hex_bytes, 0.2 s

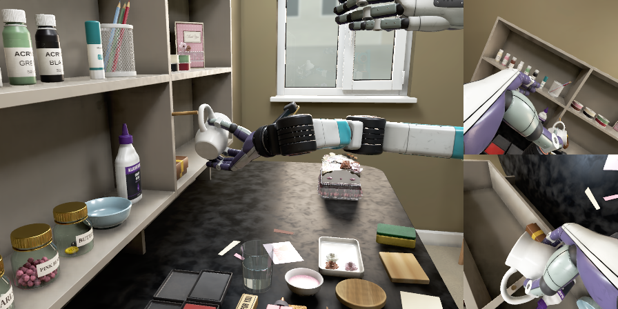R -45 173 878, -88 -29 39, -6 86 51, 63, tips 16 8 122, 21 85 123, 4 87 123, -13 85 120, -28 92 103. L 214 -64 643, -54 25 81, 84 26 48, 93, tips 15 10 122, 21 -103 119, 4 -105 123, -13 -106 119, -28 -101 98. Camera 482, 0 24 97, 100 2 0

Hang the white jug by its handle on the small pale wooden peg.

7F880583D8008008007A6800800800800800800800800800800800800800800800800800800800800800000800800800800800800800800800800800800800800800
